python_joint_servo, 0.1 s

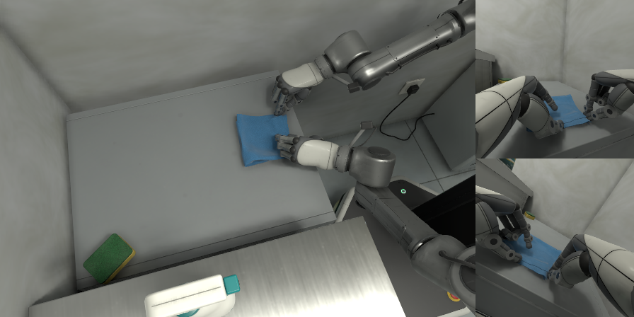R joints -26 30 -10 106 17 -13 16, 425 -405 727, 40 14 -91, 92 -1 40, 0, tips 18 46 133, 18 56 136, 7 49 68, -11 46 61. L joints 41 -11 -114 49 -47 -57 171, 436 -321 733, 30 -71 -64, -91 0 -42, 12, tips 15 -31 134, 16 -70 135, 7 -47 80, -11 -43 71. Torso joints 798. Camera 666 41 1504, -11 -40 -91, -97 26 1
right.servo_j([-0.455, 0.516, -0.168, 1.843, 0.301, -0.232, 0.278])
right.gripper.move(0.000)
right.move_thumb(0.018, 0.046, 0.133)
right.move_index(0.018, 0.056, 0.136)
right.move_middle(0.007, 0.049, 0.068)
right.move_ring(-0.011, 0.046, 0.061)
left.servo_j([0.722, -0.184, -1.994, 0.856, -0.812, -0.991, 2.987])
left.gripper.move(0.012)
left.move_thumb(0.015, -0.031, 0.134)
left.move_index(0.016, -0.070, 0.135)
left.move_middle(0.007, -0.047, 0.080)
left.move_ring(-0.011, -0.043, 0.071)
torso.move(0.798)

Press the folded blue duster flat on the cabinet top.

right.servo_j([-0.457, 0.529, -0.165, 1.851, 0.307, -0.236, 0.285])
right.move_thumb(0.021, 0.074, 0.119)
right.move_index(0.025, 0.023, 0.119)
right.move_middle(0.007, 0.048, 0.068)
right.move_ring(-0.011, 0.046, 0.060)
left.servo_j([0.719, -0.189, -1.997, 0.845, -0.813, -0.989, 2.989])
left.gripper.move(0.022)
left.move_thumb(0.013, -0.020, 0.136)
left.move_ring(-0.011, -0.044, 0.071)
